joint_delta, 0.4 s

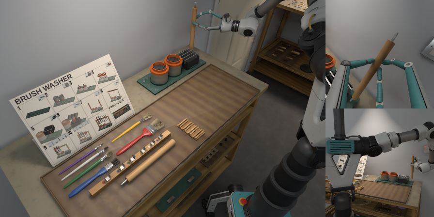R joints 39 115 -100 89 -88 -55 -73, 369 -790 230, 94 -33 -6, -33 -94 2, 23, tips 0 -24 199, 11 9 198, -14 8 198. Torso joints 382. Base. Camera 532 499 851, 0 -70 -72, -100 -2 2

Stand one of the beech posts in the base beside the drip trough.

R501488491494507492493485t500514496i500491499m501493499 B500500500
